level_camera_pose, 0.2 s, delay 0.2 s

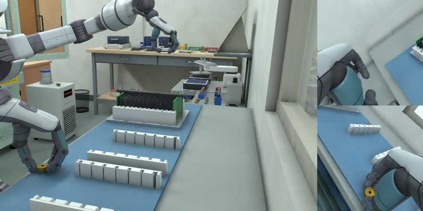R -272 322 618, 0 100 0, 97 0 24, 19, tips 22 37 154, 34 77 155, 9 77 155. L 29 127 1342, 0 100 0, -94 0 34, 16, tips 24 -33 134, 26 -84 135, 9 -54 93. Base. Camera 351, 0 27 96, 100 -2 0
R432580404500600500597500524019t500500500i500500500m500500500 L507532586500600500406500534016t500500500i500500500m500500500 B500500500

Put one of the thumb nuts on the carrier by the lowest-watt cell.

R434576411500600500597500525004t501513495i499496498m500497497 L507532585500600500406500534016
